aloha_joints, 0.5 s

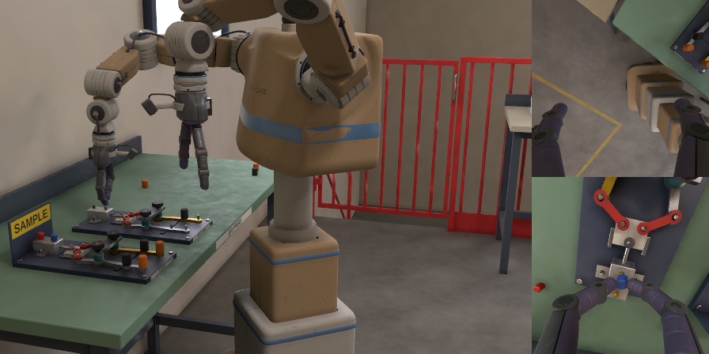R joints 95 30 -114 88 -70 2 84, 430 -284 940, 3 -5 -100, 44 90 -3, 11, tips 0 -12 146, 0 15 146. L joints 143 41 -127 118 -74 33 -112, 338 314 1153, 0 0 -100, 0 -100 0, 126, tips 0 75 146, 0 -74 147. Torso joints 591. Base. Camera 628 1453 1472, -34 -90 -27, -93 35 0
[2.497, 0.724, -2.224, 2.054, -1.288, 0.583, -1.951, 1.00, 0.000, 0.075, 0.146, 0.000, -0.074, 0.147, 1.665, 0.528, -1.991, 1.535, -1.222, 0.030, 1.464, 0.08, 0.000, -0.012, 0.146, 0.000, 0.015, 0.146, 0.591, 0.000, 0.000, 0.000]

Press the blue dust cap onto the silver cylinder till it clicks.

[2.497, 0.724, -2.224, 2.054, -1.288, 0.582, -1.951, 1.00, 0.000, 0.075, 0.146, 0.000, -0.074, 0.147, 1.659, 0.525, -1.995, 1.556, -1.221, -0.007, 1.487, 0.00, 0.000, -0.008, 0.144, 0.000, 0.010, 0.144, 0.591, 0.000, 0.000, 0.000]
